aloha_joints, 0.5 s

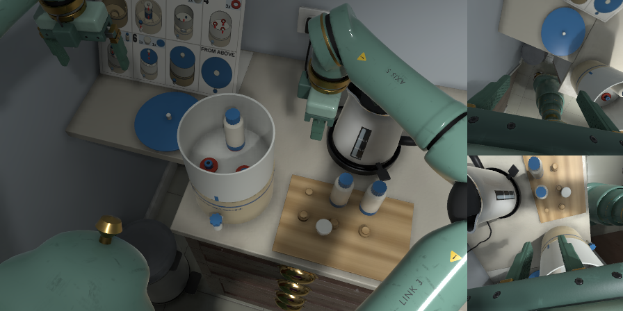R joints 131 39 -114 88 -100 111 -73, 504 -242 289, 0 0 -100, -99 17 0, 42. L joints 123 23 -96 59 160 -135 88, 560 189 353, 0 0 -100, 0 -100 0, 110. Torso joints 359. Camera 60 -184 919, 49 12 -86, 14 -99 -6
[2.144, 0.393, -1.683, 1.024, 2.788, -2.355, 1.534, 1.00, 2.294, 0.685, -1.993, 1.532, -1.738, 1.935, -1.280, 0.38, 0.359]

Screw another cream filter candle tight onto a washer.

[2.144, 0.393, -1.683, 1.024, 2.788, -2.355, 1.534, 1.00, 2.341, 0.777, -2.048, 1.574, -1.753, 1.944, -1.736, 0.42, 0.359]
